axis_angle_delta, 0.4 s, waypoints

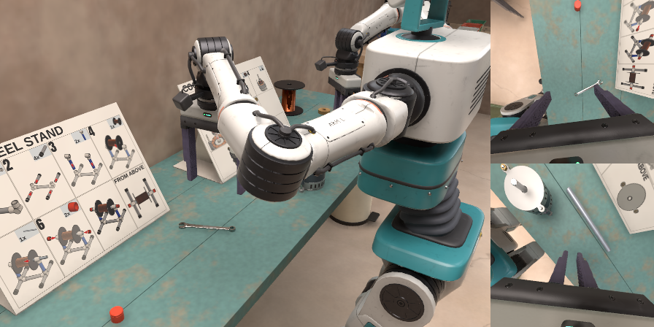R 312 -197 113, 0 1 -100, 73 -68 0, 22. L 330 381 178, 0 0 -100, 99 13 0, 108. Base. Camera -172 991 618, 51 -73 -45, -82 -58 0

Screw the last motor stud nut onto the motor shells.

right position: 0.3 -7.2 -6.4; rotation: -0.02 -0.01 1.00 31.0; gripper: 2.2
left position: 0.0 0.0 0.0; rotation: 0.95 -0.05 0.31 0.2
base: 0.0 0.0 0.0
